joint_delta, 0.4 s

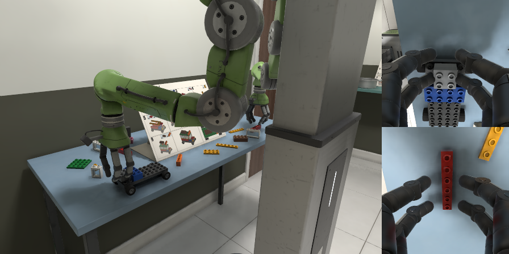R joints 50 -12 42 64 38 -116 -17, 329 -498 51, 0 0 -100, 100 10 0, 32, tips 18 -24 147, 18 24 147, -18 24 146, -18 -24 147. L joints 24 -29 23 107 135 126 -69, 304 300 61, 0 2 -100, 100 -2 0, 21, tips 18 19 147, 18 -19 147, -18 -21 147, -18 22 147. Torso joints 771. Base. Camera -306 587 413, 69 -66 -31, -69 -72 0

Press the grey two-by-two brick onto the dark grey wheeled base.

R500500500500500500500499i500500500m500501500r500500500 L501503498496502498501500t500500500i500499500m500515495r500484495 B500500500
